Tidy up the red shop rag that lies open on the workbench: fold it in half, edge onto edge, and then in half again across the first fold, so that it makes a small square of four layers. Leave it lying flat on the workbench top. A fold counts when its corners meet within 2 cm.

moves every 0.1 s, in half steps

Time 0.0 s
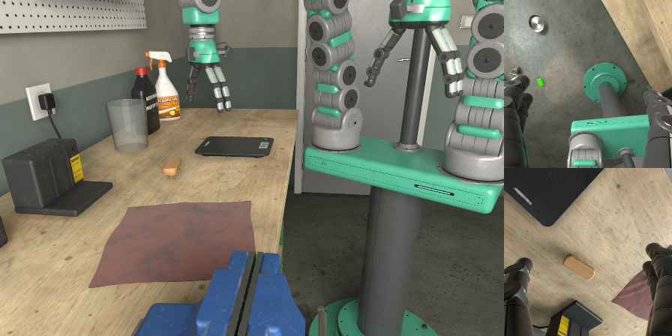C522 R471546479500600500565500424126t500425646i512574647m488574647e519454515 L567525408500600500435500576126t500575645i512426647m488426647e613446450

Lt500499500i500501500m500501500
R496494489499502502500t500506500i500494500m500494500 L490494500500502500500t500494500i500506500m500506500
R491488470496506502500t500512500i500489500m500489500 L471486497500506500500t500488500i500512500m500512500
R483484448493512502500i500489500m500489500 L447484493499512502500t500488500i500512500m500512500
R474486430493514502500t500510499i500490499m500490499 L428488487499516502500t500490500i500511500m500511500
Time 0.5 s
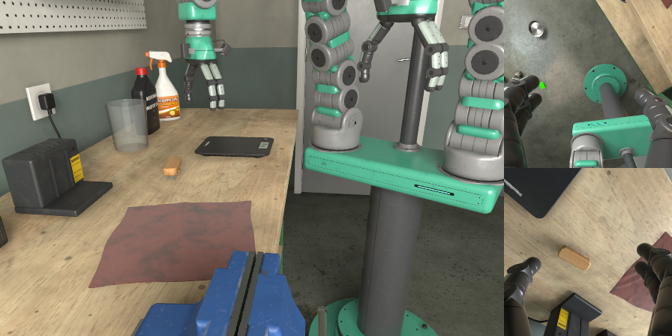C522 R468543472499600497561498421109t500436646i512563647m488563647e518455512 L560523407500600500439500580108t500563646i512438647m488438647e608446449

R469490415490516502500t500507500i500489500m500489500 L413498486499518502500t500493500i500511500m500511500
R469498405489518504500t500506500i500489500m500489500 L403502486499518502500t500495500i500511500m500511500
R467498401488520505500t500505500i500488500m500488500 L399510485499520502500t500495500i500511500m500511500
R467502401486520504500t500506500i500489500m500489500 L397516483497520503500t500494500i500511500m500511500
R466504400486520504500t500507500i500489500m500489500 L399524485497522503500t500493500i500511500m500511500
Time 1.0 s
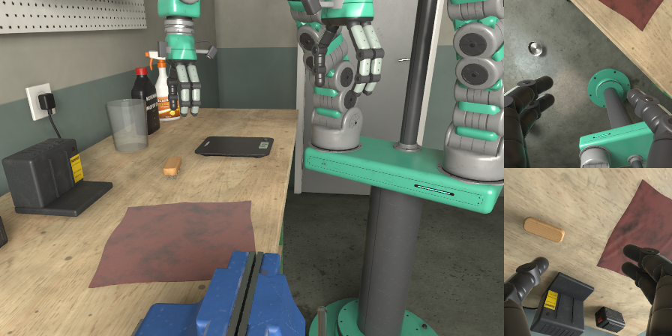C522 R460542446495599489547492412084t500446646i512546647m488546647e511461498 L534524403499600499454501589083t500554646i512454647m488454647e588454441

R466506400486520504500t500508500i500488500m500488500 L402528487497520503500t500492500i500511500m500511500
R464512398488520505500t500509500i500488500m500488500 L403536486497520503500t500491500i500512500m500512500
R466514400488520505500t500509500i500488500m500488500 L403540486497520503500t500491500i500512500m500512500
R467518398485520506500t500509500i500488500m500488500 L409550485496522505500t500491500i500512500m500512500
R467518401485520506500t500509500i500495500m500495500 L415560487495522506500t500491500i500505500m500505500
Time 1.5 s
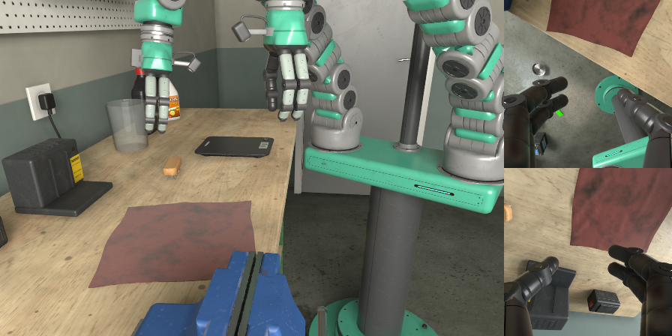C522 R452544423490598481532486406057t500457646i512531647m488531647e502472482 L512533399498600497469502595057t500543646i512469647m488469647e567470433

R467526401488520505500t500511500i500494500m500494500 L422566488494520508500t500490500i500506500m500506500
R467530401486520507500t500512500 L429578489496520505500t500488500
R470540411486520504500t500505500i500499500m500499500 L444578490499520502500t500495500i500502500m500502500
R474544424486518504500t500509498i500491498m500491498 L455578492500518500500t500491498i500509498m500509498
R480542442489514504500t500503500i500499500m500499500 L469566493500514500500t500496500i500501500m500501500
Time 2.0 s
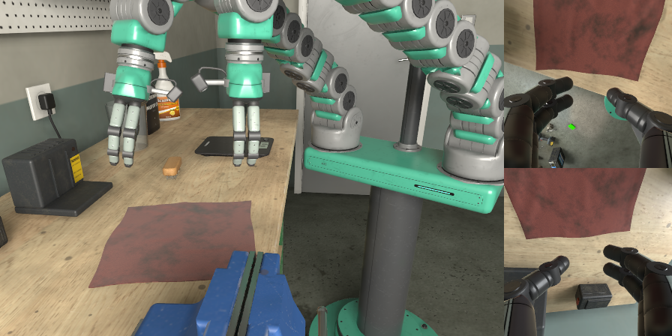C522 R444553397482595474514476404035t500471645i512523646m488523646e495489466 L495553396496600496488504599035t500529645i512477646m488477646e554486428

R486542460492510504500t500507499i500495499m500495499 L483554496500510500500t500493498i500505499m500505499
R491526477495508503500t500515496i500491497m500491497 L493534499500506500500t500498500i500497500m500497500
Rt500501500i500502500m500502500 L497514500
L498502499499502502500
R502500501i500507502m500507502
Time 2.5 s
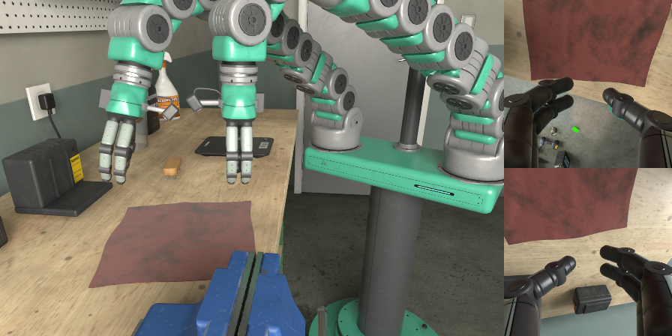C522 R442558393480594472510474404027t500477644i512522646m488522646e494494463 L493559396496600496492504600033t500526645i512476646m488476646e552490427

hold
hold
R498520499501500498500 L498518499
R497540497505500497500 L497540495501500498500
R497560495508500494500 L497560495501500496500
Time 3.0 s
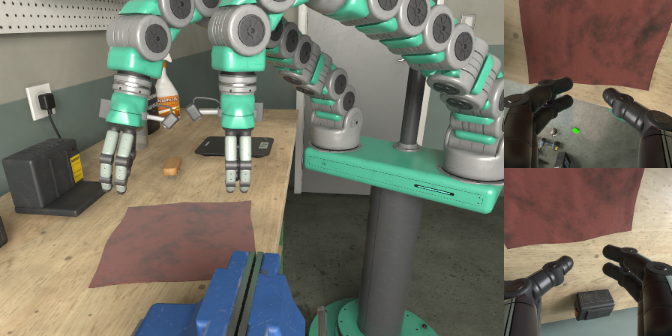C522 R442563393481595475510476403033t500474645i512525647m488525647e493497462 L492564395496600496492503600034t500526645i512475646m488475646e551492427

R497570495508500494500 L497570495502500494500
R497576495508502494500 L498574496
R497572495508502494500 L498574496503502497500
R498566496508500494500 L498564499
R498556499507500495500 L498552499
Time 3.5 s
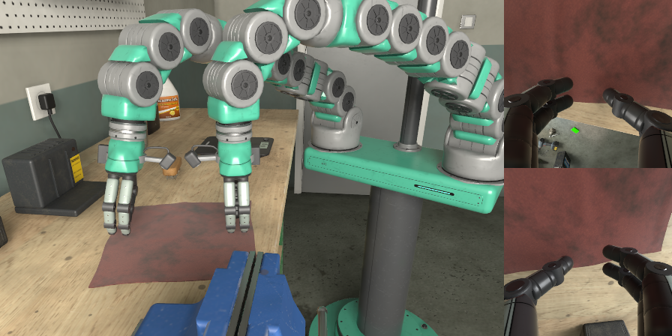C522 R441582392487597482508483402033t500474645i512525647m488525647e488512456 L492583394500600498494502600034t500526645i512475646m488475646e547501424

R500536500503500497500 L500538500500500500500
R500528500 L500528500
R502516501
L501510498t500501501m500500501
Lt500499500i500501500m500501500
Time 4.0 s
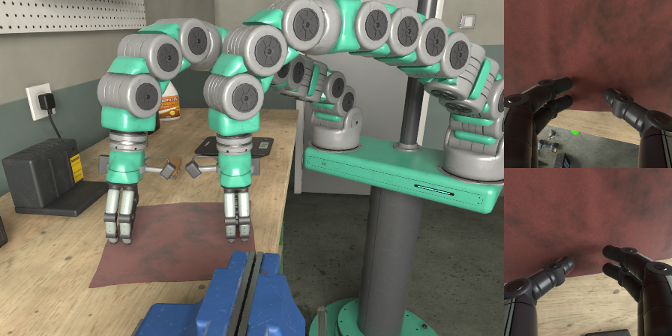C522 R441585392488598483508484402032t500476644i512525647m488525647e487515455 L492586394500600499494501600033t500526645i512475646m488475646e547503424

Rt500497502 Lt500495499i500504499m500504499
R501510498 Lt500491498i500507499m500507499
R499508504500506497500t500496502 L503508497498506499500m500506499
R498508509501512496500 L502506494498512499500
R499508517504518493500t500494502 L502504491500518500500t500499500
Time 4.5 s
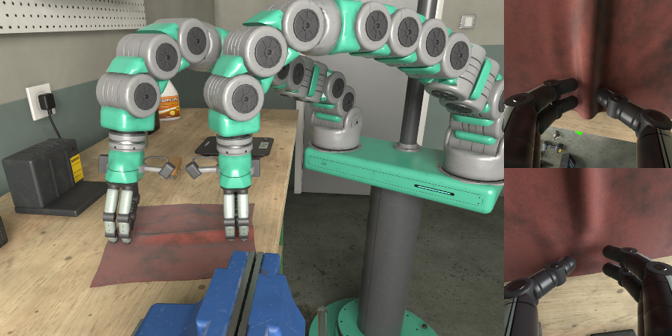C522 R441585393489598485502485401030t500477645i512525647m488525647e487516455 L492586393500600498499502600019t500518643i512481645m488482645e547504424

R500508526505522491500 L502504488501522498500t500501502m500500501
R499508533506526489500t500492503 L501504486501526498500t500502502i500499501m500499501
R501508537509530489500 L501504483500528500500m500498501
R502510538510530488500t500492502 L498506480500530500500
R505512535510530488500t500492502 L495506483500530500500t500501501
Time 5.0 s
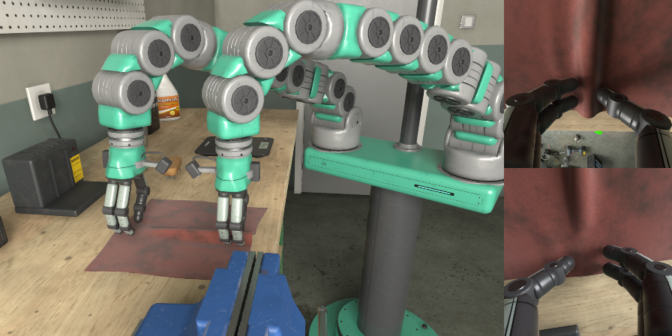C522 R442586402495600493477492403031t500476645i512525647m488525647e485516455 L492586390500600499524501597021t500519644i512481646m488481645e547506420

R503512534509528489500 L494506485499528502500t500501501m500499501
R506510528506524492500t500491502 L496506486499524502500t500501501i500499501
R505510522504520495500t500490502 L498506490498518499500t500501501
R505508519503516497500 L498506493498514499500
R503508513t500490502 L498508493500510500500
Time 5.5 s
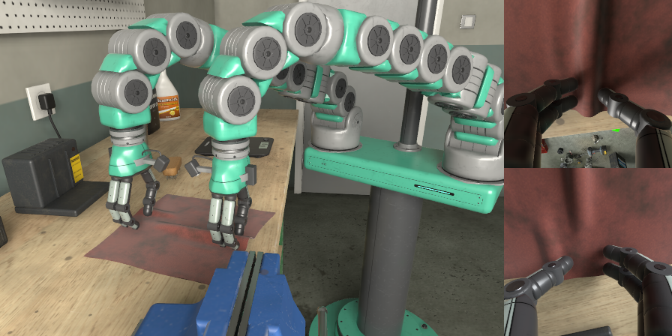C522 R443586408499600498460498409035t500473646i512525647m488525647e485515456 L491586387500600499540501592022t500520645i512481646m488481646e546509418

hold
L500508497
hold
Rt500495501
Rt500500501i500497500m500497500 Lt500499500i500501500m500501500
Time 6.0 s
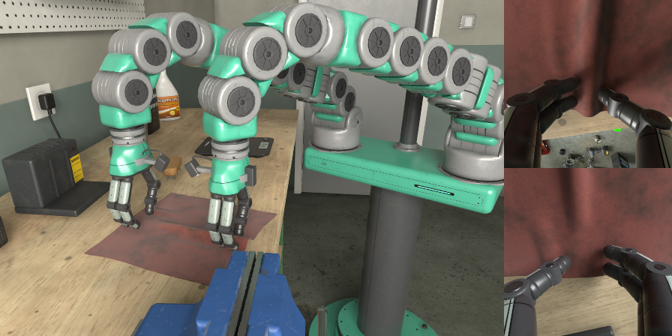C522 R444586408500600499460499409037t500471646i512525647m488525647e485514456 L491586387499600499541501591022t500520645i512481646m488481646e546510417

Rt500505500i500495500m500495500 Lt500495499i500503499m500503499
R497506503t500506500 L501510498t500491497i500506498m500506498
Rt500506499i500495500m500495500 Lt500490497i500507498m500507498
Rt500506499i500495500m500495500
Rt500506500i500495500m500495500 Lt500495499i500504499m500504499
